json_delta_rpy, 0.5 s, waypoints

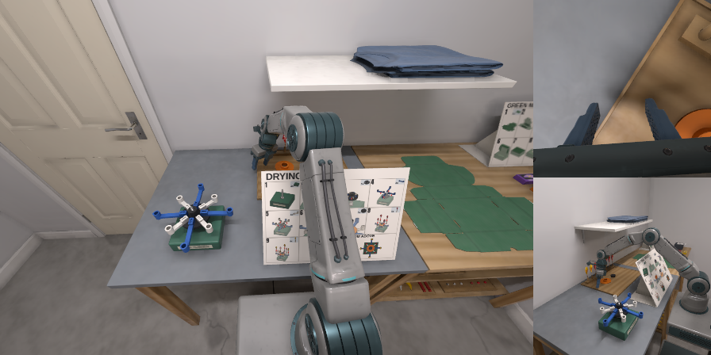R 689 143 43, 12 23 -97, 59 -80 -12, 57. Base. Camera 6 146 616, 72 -4 -69, -5 -100 0

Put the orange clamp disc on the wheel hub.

{"arm": {"position": {"x": 23.9, "y": -103.2, "z": 23.5}, "rotation": {"roll": -11.2, "pitch": 5.5, "yaw": -5.5}}, "base": {"forward": -0.1, "left": 0.1, "turn_left": 0.0}}
